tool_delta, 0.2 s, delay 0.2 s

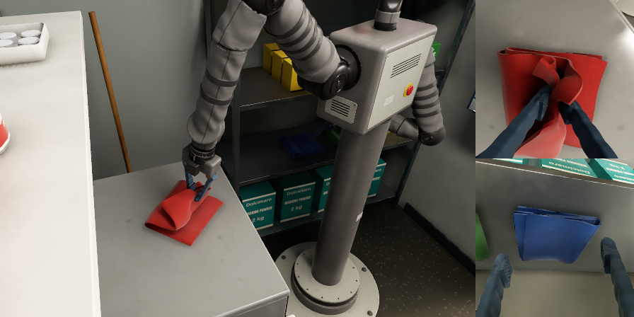R 414 895 1415, -31 88 36, -76 0 -65, 124. L -120 677 737, -18 98 9, 83 20 -51, 7. Camera 1037, 0 60 80, 100 0 0

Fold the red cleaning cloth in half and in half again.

R500500500 L498464445494501495499
